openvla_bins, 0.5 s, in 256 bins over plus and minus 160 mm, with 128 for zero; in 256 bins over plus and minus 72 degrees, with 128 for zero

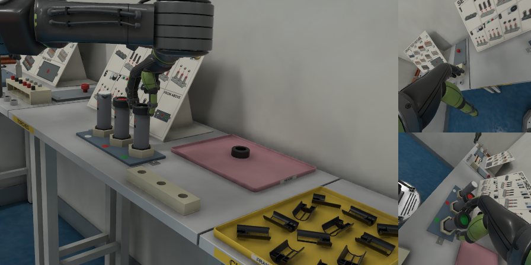R -136 -62 1118, -7 95 31, -64 -28 72, 55, tips 16 12 124, 23 82 125, 6 82 125, -10 40 66, -21 39 60. L -565 -212 1316, -6 95 31, -46 24 -85, 96, tips 15 12 123, 21 -106 124, 4 -106 125, -13 -107 122, -28 -104 102. Base. Camera 422, 7 -95 -31

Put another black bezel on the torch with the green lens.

128 128 129 135 33 97 139 128 131 128 128 125 128 128 125 128 128 128 128 128 128 128 128 128 129 128 128 128 255 128 128 128 128 128 128 128 128 128 128 128 128 128 128 128 128 128 128
